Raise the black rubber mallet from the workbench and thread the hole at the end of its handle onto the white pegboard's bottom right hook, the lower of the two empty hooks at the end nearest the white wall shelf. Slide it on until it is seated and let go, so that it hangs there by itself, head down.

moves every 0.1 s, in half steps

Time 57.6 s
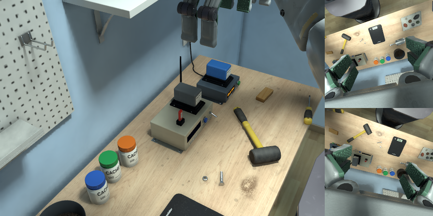C541 R555572425500600500445500417112e637562458 L518558364500600500445500417112e545549279

R503498499 L504498497
R503500499 L504500497
R503508499e496512500 L503508499e497512505
R504520497e496524500 L501520498e497524505
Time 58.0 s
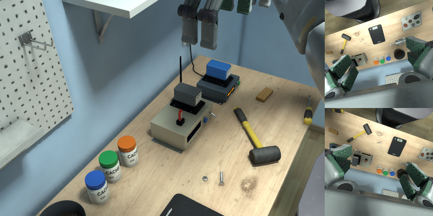C541 R555573425500600500445500417112e637563458 L519559364500600500445500417112e545550279

R504532497e496538500 L501532498e499536506
R501540498e496542500 L503538499e497542505
R501548498e496546503 L504548497e495546502
R503548499e498546503 L504550497e494546499
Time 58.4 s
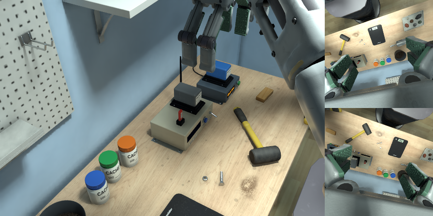C541 R555582425500600500445500417112e637571458 L519568364500600500445500417112e544558279

R504542497e496544503 L502542497e496544503
R504538497e496542500 L503536499e497540505
R504534497e494540499 L503534499e499540506
R503536499e496540500 L503536499e499540506
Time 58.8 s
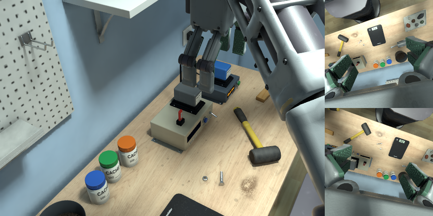C541 R555593425500600500445500417112e637581459 L518579364500600500445500417112e544568278

R501538498e496542500 L504538497e498540503
R501538498e496540500 L504538497e497540505
R503538499e496540500 L501538498e497542505
R504538497e496542500 L501538498e497542505
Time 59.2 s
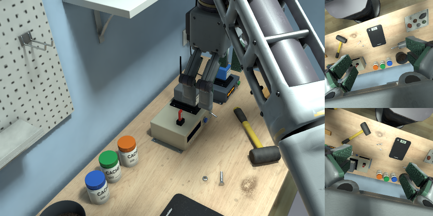C541 R555602425500600500445500417112e637589459 L518588364500600500445500417112e544576278

R504538497e496542500 L503538499e497542505
R503538499e496542500 L504538497e497542505
R503536499e496540500 L504536497e499540506
R501536498e496542500 L503536499e497540505
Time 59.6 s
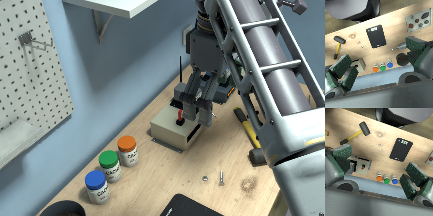C541 R555611425500600500445500417112e637598459 L519597364500600500445500417112e544585278

R502536497e496540500 L503536499e497540505
R503536499e496540500 L501536498e497540505
R503536499e496540500 L502538497e498540503
R503532499e497538498 L504534497e499540506
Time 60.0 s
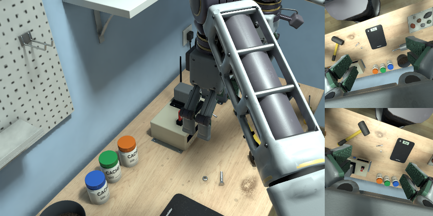C541 R555618425500600500445500417112e637607459 L518604363500600500445500417112e544594278

R502526497e494536494 L503524499e500538512
R504514497e494524494 L503512499e500524512
R503502499
hold
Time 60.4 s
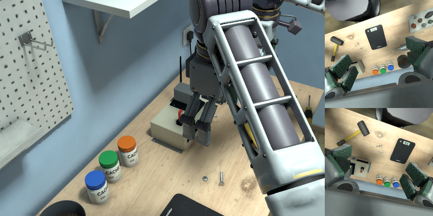C541 R555622425500600500445500417112e637612458 L519608364500600500445500417112e545599279

hold
hold
hold
L500510500500500500460
L500524500500502500460e480510491
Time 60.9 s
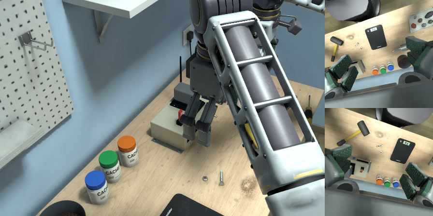C541 R555622425500600500445500417112e637612458 L518609364500600500445500417112e545599279

L500538500502502501460e465520485
L497548501502502501465e455526482
L496562503502504501500e446534481
L496572507502506501500e444540482
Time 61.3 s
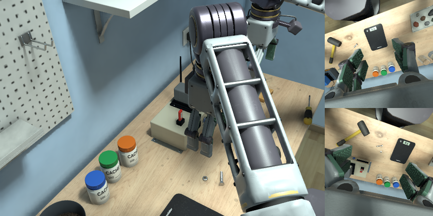C541 R555622425500600500445500417112e637612458 L518619364499600501443500418068e536605274

L498578508501506503500e454536483
L500576509501506503500e459534488
L502574513503508502500e457536492
L502574513503508502500
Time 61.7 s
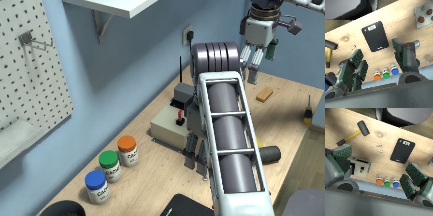C541 R555622425500600500445500417112e637612458 L517637367497600502439500421068e526612271

L504574514503508502500
L504572514503508502500
L505572516503508502500e484514500
L506574517503510504500e487512502
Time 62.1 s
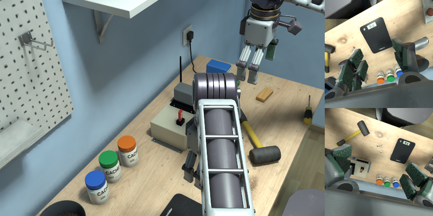C541 R555622425500600500445500417112e637612458 L517654370496600504434501425068e522617269

L507574516503510504500e484514505
L511576518503510502500e481516505
L514572520505510503500e483512509
L517570523504512505500e485510514
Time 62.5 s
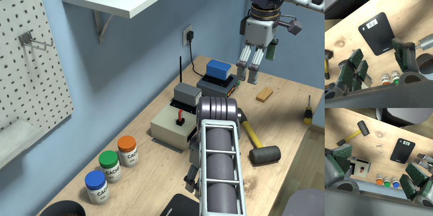C541 R555622425500600500445500417112e637612458 L519670374494600507429500430068e519620270

L524566530504512505500e486506524
L529560537505512503500e488502534
L531554543505512503500e491498541
L533552546505512503500
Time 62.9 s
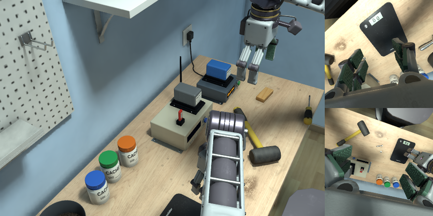C541 R555622425500600500445500417112e637612458 L524684382492599510422500437068e516620277

L536546550507512504500
L537542553507512504500
L541540553505512503500e499492564
L543538554505512503500e504490566
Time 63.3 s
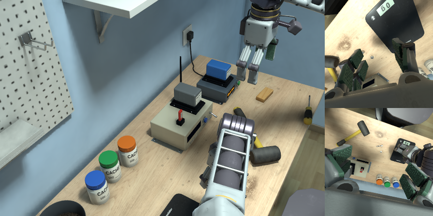C541 R555622425500600500445500417112e637612458 L532695394490599514417500444068e515619289

L542534556505512503500e503494568
L540530559505512503500e503500568
L541522562506512501500e506502570
L544518564504514500500e510504572
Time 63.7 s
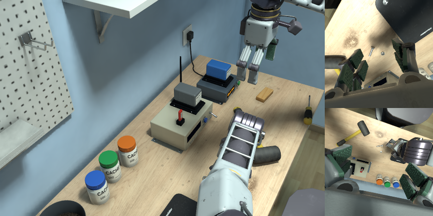C541 R555622425500600500445500417112e637612458 L541702407490598518412500452068e517618304

L545516562503512502500
L545518562503512502500
L547516563504512500500
L550514562504512500500e520510571
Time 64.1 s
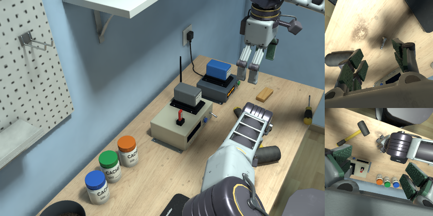C541 R555622425500600500445500417112e637612458 L550707421491598520408500460068e520619320

L551512561503512502500e526508568
L552510562503510502500e526512568
L553510560504510500500e525518565
L552508559504510500500e527518561
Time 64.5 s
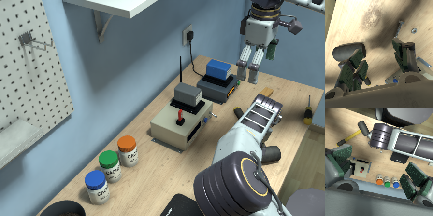C541 R555622425500600500445500417112e637612458 L561710434492597522405500468068e526621335

L550508558504510500500e528522560
L549504560504510500500e530522561
L549504560502510501500e533524560
L548502557502510501500e535526556
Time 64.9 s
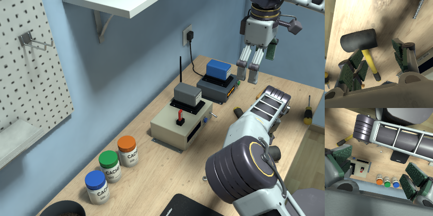C541 R555622425500600500445500417112e637612458 L572712448494597524403500475068e533626348

L545500551503508499500
L536496541503506499500
L526496531503504499500
L518496521502504501500
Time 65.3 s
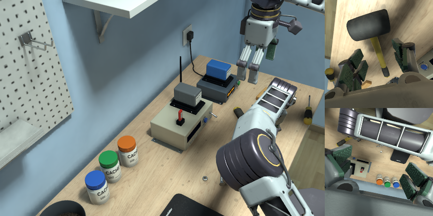C541 R555622425500600500445500417112e637612458 L580713458495597525402500480068e539630356

L508496511
hold
hold
hold
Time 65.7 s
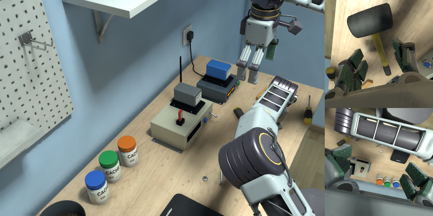C541 R555622425500600500445500417112e637612458 L581713459495597525402500481068e540631358

hold
hold
L502494497
L501494494
hold
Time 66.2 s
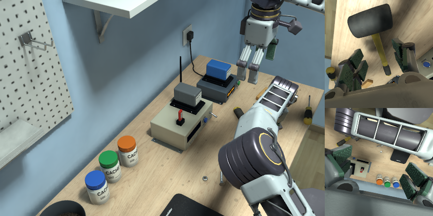C541 R555622425500600500445500417112e637612458 L581712459495597525402500481068e540631357

hold
hold
L500502500
L502510501
L501516503
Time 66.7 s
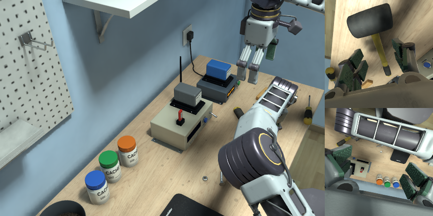C541 R555622425500600500445500417112e637612458 L581713459495597525402500481068e540632358

L499522506
L496528507
L499534506
L499536506e504518514
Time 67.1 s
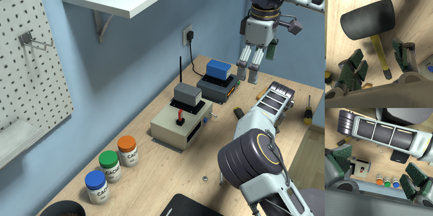C541 R555622425500600500445500417112e637612458 L580720461495597525402500481068e540635360

L499534506e505516512
L497534505e502520513
L499534506e502522513
L499530506
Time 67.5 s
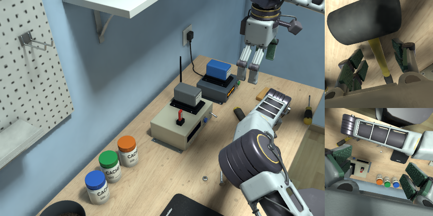C541 R555622425500600500445500417112e637612458 L580728463495597525402500481068e541639363

L500522504503500499500
L499516502
L500512500e492520507
L500504500500500500500
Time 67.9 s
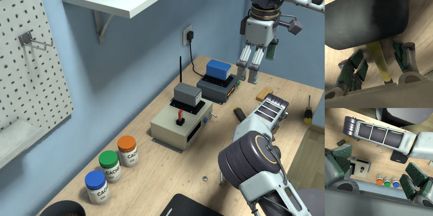C541 R555622425500600500445500417112e637612458 L580733465495596526402500481068e541642365

hold
hold
hold
L502496497500500500460
L500496496500500500460
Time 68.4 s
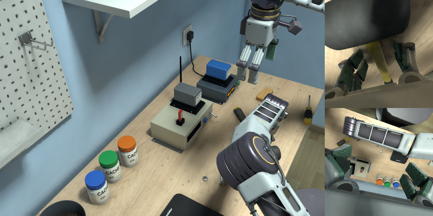C541 R555622425500600500445500417112e637612458 L580733465495597526402500481066e540642365

L499496497500500500460
L499496497500500500460
L501498498500500500466
hold
